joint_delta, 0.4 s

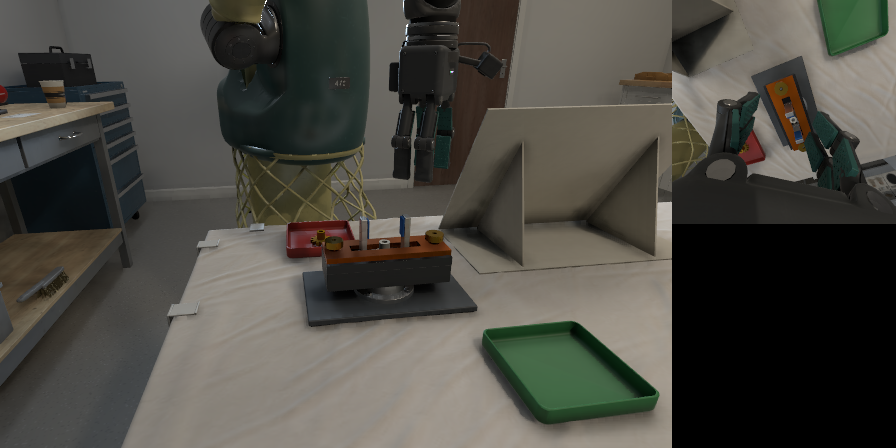R joints 145 -5 1 108 6 -36 149, 713 -172 203, 0 0 -100, 50 -87 0, 71. Torso joints 592. Base. Camera 1126 -552 334, -80 47 -37, 51 86 -1

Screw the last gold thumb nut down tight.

R535550499535430495381524 B500500500
